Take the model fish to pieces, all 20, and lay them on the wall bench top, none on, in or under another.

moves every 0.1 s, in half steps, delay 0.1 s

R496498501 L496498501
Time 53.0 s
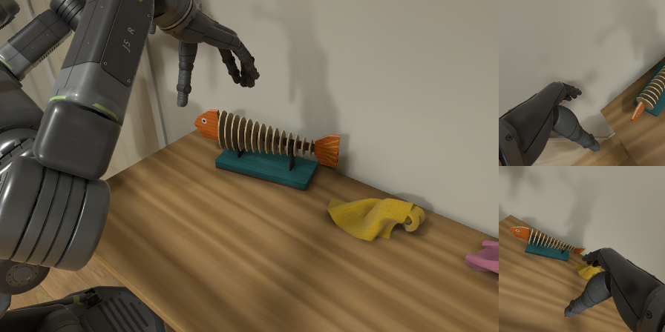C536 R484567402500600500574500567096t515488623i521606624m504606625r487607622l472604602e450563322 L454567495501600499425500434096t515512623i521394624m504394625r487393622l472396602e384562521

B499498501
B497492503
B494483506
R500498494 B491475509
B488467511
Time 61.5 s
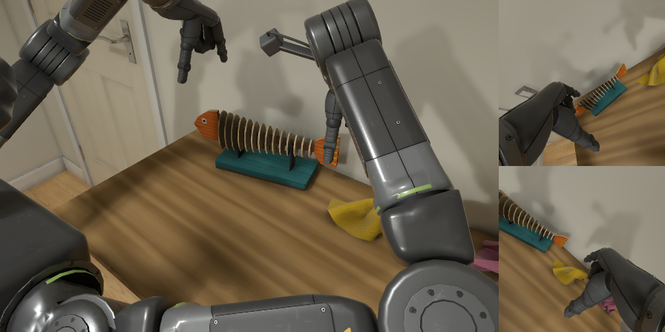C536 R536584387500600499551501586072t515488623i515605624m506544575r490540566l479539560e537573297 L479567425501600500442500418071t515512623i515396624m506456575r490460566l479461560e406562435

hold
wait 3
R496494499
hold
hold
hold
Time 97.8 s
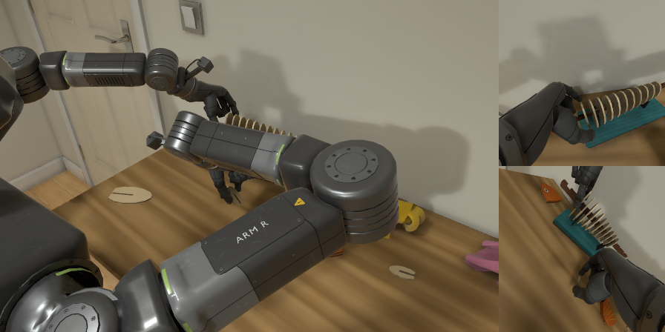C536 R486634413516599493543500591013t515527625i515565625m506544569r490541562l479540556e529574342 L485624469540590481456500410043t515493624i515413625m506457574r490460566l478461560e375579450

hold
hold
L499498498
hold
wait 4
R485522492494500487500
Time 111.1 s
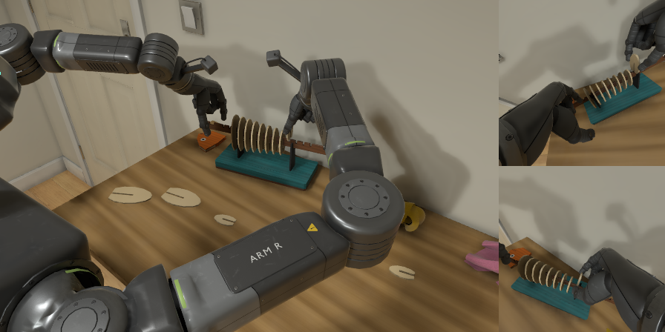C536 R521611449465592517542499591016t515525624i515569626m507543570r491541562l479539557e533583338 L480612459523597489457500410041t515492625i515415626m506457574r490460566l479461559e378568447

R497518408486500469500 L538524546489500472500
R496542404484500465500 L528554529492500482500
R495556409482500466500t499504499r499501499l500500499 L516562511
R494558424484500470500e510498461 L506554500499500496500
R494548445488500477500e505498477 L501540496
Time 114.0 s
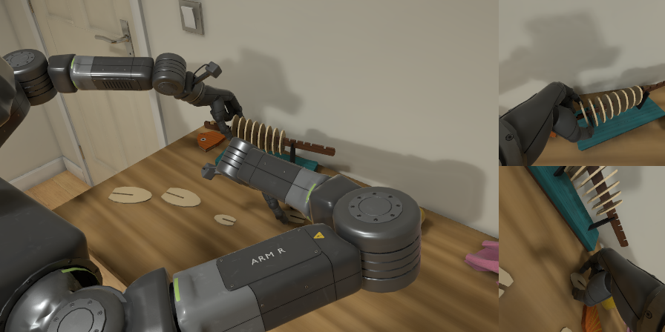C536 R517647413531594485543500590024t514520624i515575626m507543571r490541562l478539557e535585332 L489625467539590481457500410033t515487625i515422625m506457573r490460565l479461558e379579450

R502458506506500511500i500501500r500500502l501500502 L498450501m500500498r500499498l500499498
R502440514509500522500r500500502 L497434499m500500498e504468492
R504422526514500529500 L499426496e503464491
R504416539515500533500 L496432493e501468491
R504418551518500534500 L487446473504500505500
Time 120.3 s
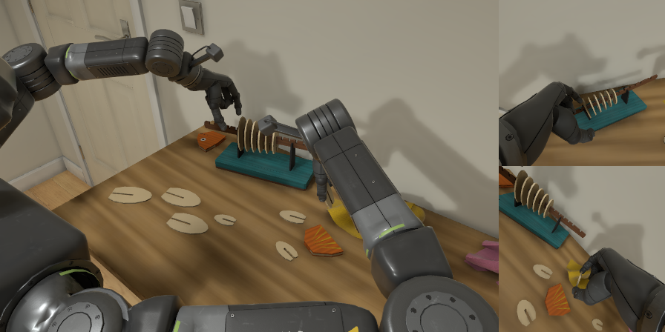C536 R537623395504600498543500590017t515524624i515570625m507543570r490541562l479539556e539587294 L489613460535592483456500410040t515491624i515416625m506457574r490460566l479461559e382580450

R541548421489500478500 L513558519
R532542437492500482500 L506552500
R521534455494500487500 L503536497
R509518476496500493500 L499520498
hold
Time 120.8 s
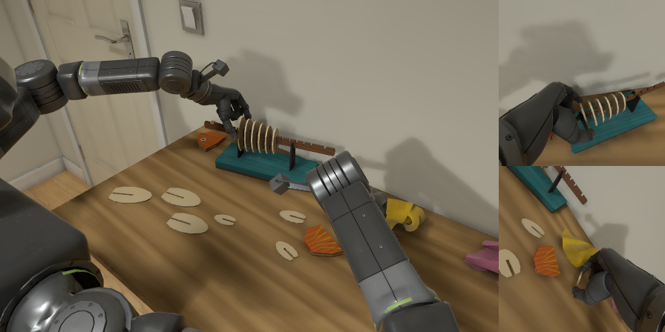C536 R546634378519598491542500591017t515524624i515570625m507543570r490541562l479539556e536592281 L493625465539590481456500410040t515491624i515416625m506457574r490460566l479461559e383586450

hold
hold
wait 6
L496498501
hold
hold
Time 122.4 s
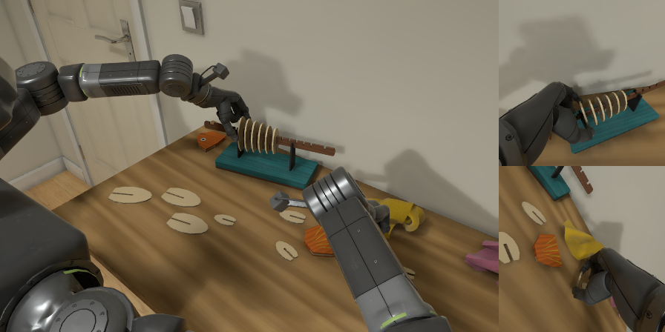C536 R548640375527595487542501591017t515524624i515570625m507543570r490541562l479539556e536593280 L493625465539590481457500410034t515487624i515420625m506457573r490459565l479461558e383587450

R489534499497500491500t500501500i500499500 Li500505500r500500501
R486526502498500494500t500499500i500501500e504498511 Lt500496500i500505500
R489516504t500498500 Lt500500501i500501500
R491508503t500497500i500502500 L497496499t500497500i500503500m500500498r500500499l500500498
R494498502t500497500i500503500 L497486499m500500497r500500497
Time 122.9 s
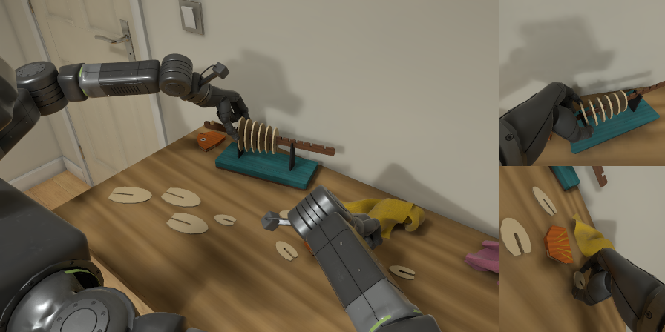C536 R546646376532594485542500591020t515523624i515572625m507543570r490541562l479539556e537593282 L493625465540590481457500410031t515486625i515423625m506457574r490459566l478461560e383587451

R496484501501500502500t500493500i500506500m500500502r500500502l500500501 L497472499t500495500l501500497
R494458513504500507500i500504500m500500503l500500502 L497452499i501504500m500500497r500500497l501499498
R488436527507500515500i500503500m500500504 L497436499t500496500e506466494
R480422547509500520500r500500502l500500502 L497430499m500500498l500499499
R475418563509500522500 L492434496501500502500l500500499
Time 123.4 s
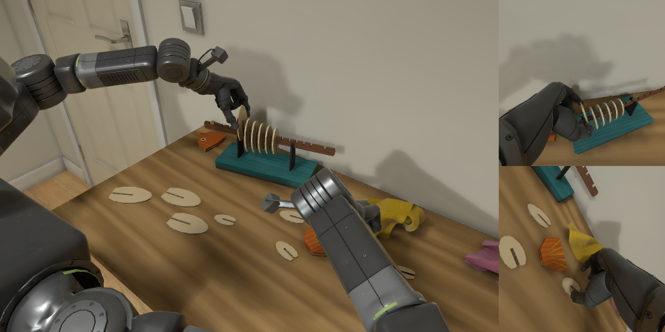C536 R544636381523597489542500591029t515516624i515577625m507543573r490541564l478539558e538590285 L493613465540590481457500410030t515485625i515423626m506457570r490459562l479460556e383581449

R470424575509500522500l501500501 L478450478502496506500
R466430581511500522500r500499501 L460464456502492512500
R464438583511500522500 L443482437503488516500
R463442586511500522500r500499501e500472576 L433496425504486520500e481462494
R462450590511500522500e497474579 L427510421504486524500e484464490
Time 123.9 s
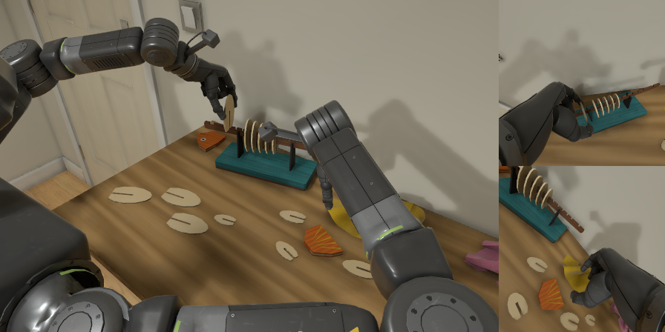C536 R536619402503600498542500591029t515516624i515577625m507543574r490540566l479539559e539584303 L482606454531594486464499407030t515485625i515423626m506457569r490460562l479460556e380573448

R459456594512500523500e493480580 L427518421502486527500e494468489
R458466596512500523500 L427524421502486527500e499476492
R459470598511500522500 L429526420504486524500e505474490
R459476598511500522500 L429532420504486524500
R459480598511500522500 L432532421504484526500
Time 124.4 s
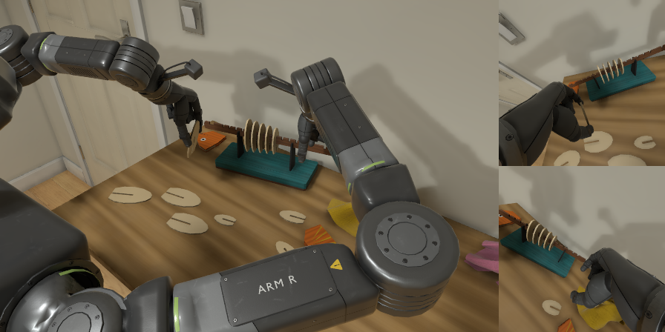C536 R525610428483598507542500591029t515516624i515577625m507543574r490540566l479539559e537580324 L463612435513599493476496403030t515485625i515423626m506457569r490460562l479460556e379565446

R459496598511500522500 L432540421502484527500e530470482
R461504597512500523500 L433542423502486527500e529444467
R463522586511502522500 L434544427504486524500e531436460
R465538573511502520500 L436548426504484524500e546440453
R475552546508502512500 L441552431502484525500e556464460
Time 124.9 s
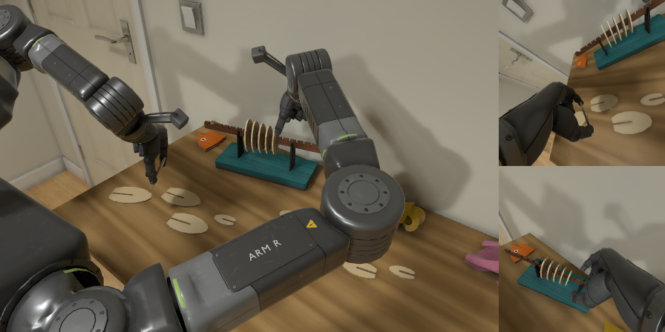C536 R515613452464592516542501591029t515516624i515577625m507543574r490540566l479539559e531586343 L445624416492600497491497401030t515485625i515423626m506457569r490460562l479460556e387553438

R486556521506500504500 L448554439501486523500e561492474
R495548504 L462548454502488520500e556508486
R496534499 L474538466503492516500e550510486
R497518497 L485522482
L493506492499498503500
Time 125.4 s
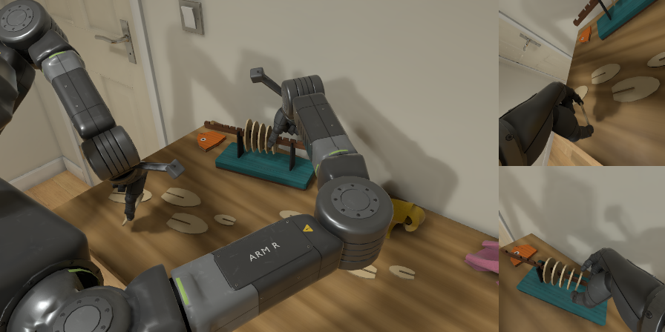C536 R513624455462591518542499591029t515516624i515577625m507543574r490540566l479539559e531591345 L436635406478598499500499400030t515485625i515423626m506457569r490460562l479460556e400553432

hold
L498498501t501496499
hold
hold
hold
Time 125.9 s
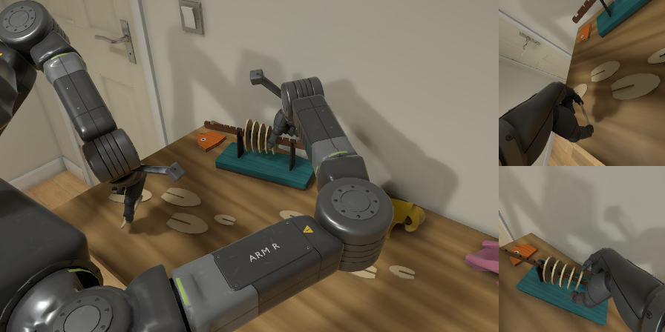C536 R513624454463591518542499591029t515516624i515577625m507543574r490540566l479539559e531592344 L436635406478597498500498400030t516484624i515423626m506457569r490460562l479460556e400553432

hold
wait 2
L495518491503496508500
Rt500503500i500498500 L492538484503490516500
Rt500509500i500492500 L501548485503490516500
Rt500502500i500499500 L513542494502492512500t500497500i500503500
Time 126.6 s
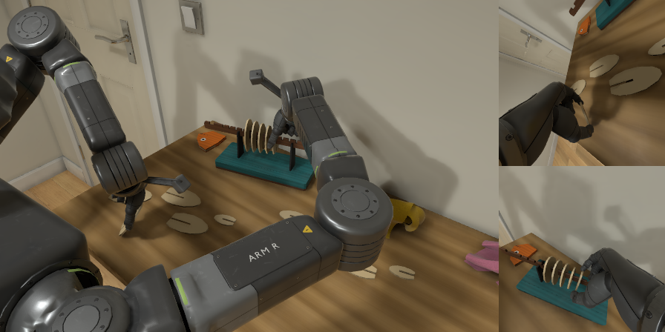C536 R513624454463591518542499591026t515518624i515575625m507543574r490540566l479539559e531592344 L435641404470595498505500400030t516484624i515423626m506457569r490460562l479460556e408557430

Rt501504500i501497500m500500499r500501498l500500499 L515534499t500499500i500501500
Rt500502500i500497500m500500501r500501500l500500501 L511526501t500501500i500499500
Rt500504500r500500501 L506518500t500502500i500498500
R498494501t500504500i500496500l500500501 L504510501t500503500i500497500
R498484501t500503500i500498500m499500500r500499500 L502496499t500505500i500494500m500500502r500500502l500500502
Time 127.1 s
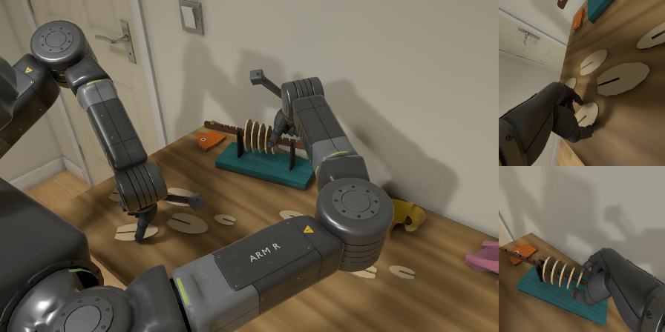C536 R513624455463591518542499591020t515522625i515572625m507543574r490540566l479539560e531591344 L438648404467594498507500400032t515486624i515422626m506457569r490460562l479460556e413562429

R497472499t500503499i500497499m500500498r500500498l500500498 L501482502m500500503
R497454499t500505499i500495499m500500497r500500497 L504458511499504492500t500502500m500500504r500500502
R497442499m500500497l500500497 L511436526497510484500r500500502l500500502
R496442501m500500497r500501498e492470507 L523424543497514478500r500500502
R496454499 L531422557496516476500m500500501
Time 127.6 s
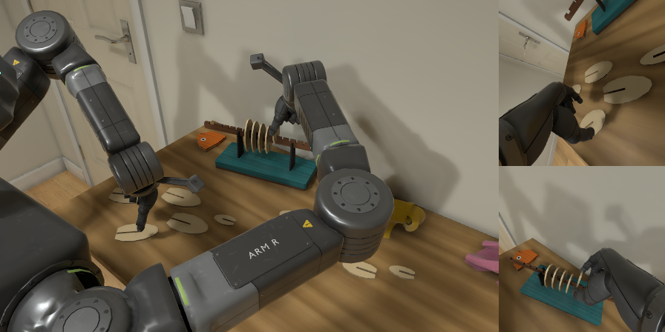C536 R514613455462591518542499591019t515523624i515571625m506543571r490540563l478539557e530586345 L442636409476597498501498400037t515489624i515417626m506457574r490460565l478460559e403555432

R496472499 L537428568496516476500l501501501
R497490499 L543436574496516474500
L547444579496516474500
L550450582496516474500e440510522
L551456584498516473500e449514519
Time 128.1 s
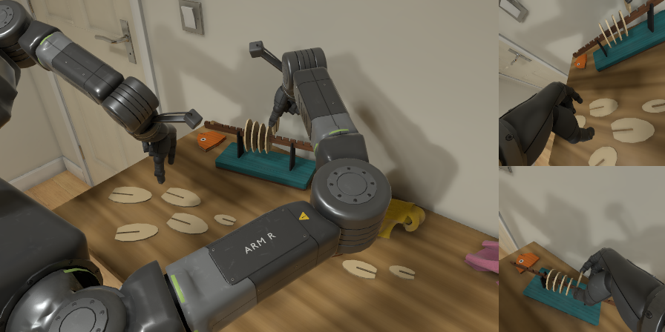C536 R513610455463591518542499591019t515523624i514571625m507543570r490541563l478539557e529585346 L455621428497600495486495401037t515489624i515417626m506457574r490460566l479461560e384554439

L554460586498516473500e460522520
L554468586496514474500e469528521
L554472587496514474500e477532520
L557478589498516473500e482538521
L556482587498516473500e494540519
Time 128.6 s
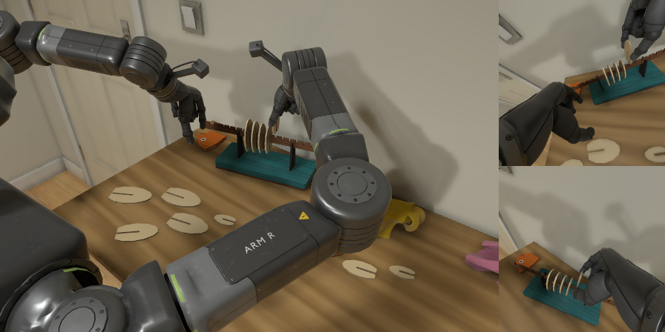C536 R513610455463591518542499591019t515523624i514571625m507543570r490541563l478539557e529584345 L469613448516598491473495404037t515489624i515417626m506457574r490460566l479461560e377559443

L555486585496516474500e499540517
L552490580496516474500e503540516
L540496565495516472500e495542516
L530496545496514474500
L516500522498508482500
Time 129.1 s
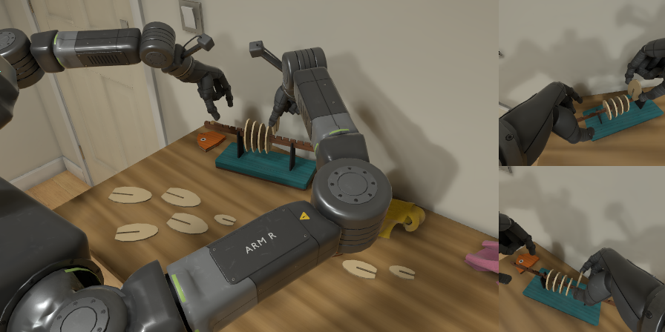C536 R513610455463591518542499591019t515523624i514571625m507543570r490541563l478539557e529585345 L483610468536591482458499409037t515489624i515417626m506457574r490460566l479461560e375570448

hold
hold
hold
hold
hold
hold
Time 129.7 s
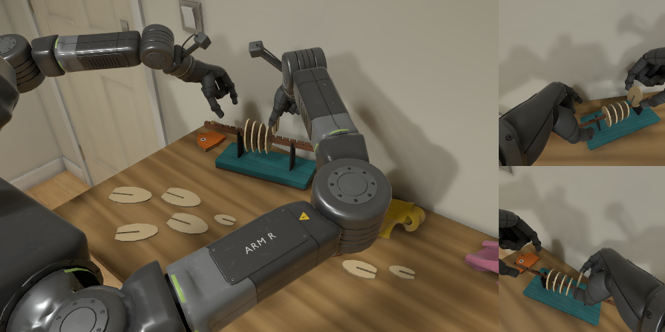C536 R513610455463591518542499591019t515523624i514571625m507543570r490541563l478539557e529585345 L484611469540590482457501410037t515489624i515417626m506457574r490460566l479461560e375572448

hold
L499498496
hold
L499498496
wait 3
R484502476494500487500
R467506450487500475500 L503496497
R456518430485500467500 L527488485
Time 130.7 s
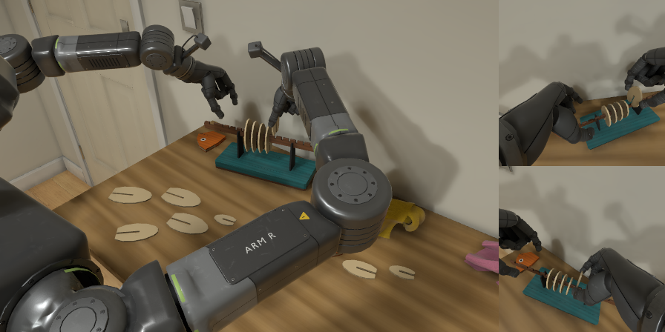C536 R511611452468593515542500591019t515523624i514571625m507543570r490541563l478539557e530582343 L485611469540590482457501410037t515489624i515417626m506457574r490460566l479461560e375572448

R455532420485500467500e510474472 L550488473
R455548420485500467500e506478479 L560516470
R459556427483500468500e499482492 L551550477
R460564435483500468500 L531564486
R460572444482500466500 L512562492
